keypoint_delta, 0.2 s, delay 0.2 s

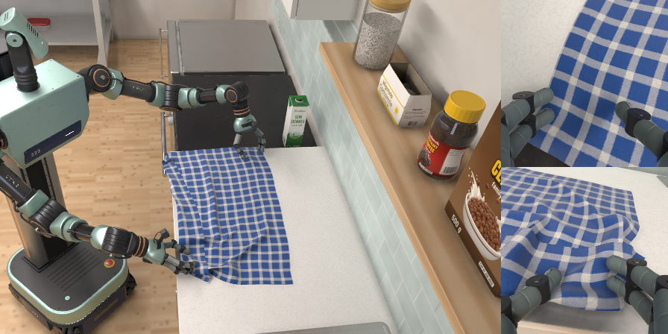R -80 1265 925, 86 49 15, 27 -18 -95, 45, tips 0 -32 145, 12 30 146, -12 30 147. L 115 1251 1431, 31 88 -36, -85 8 -53, 62, tips 0 40 145, 12 -39 147, -12 -39 147. Camera 2194, 6 68 73, 100 -9 0

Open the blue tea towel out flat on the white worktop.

R500501500499501504502500496t500500501i500500500m500500499 L501502500490500495503502503t500504500i500496500m500496500
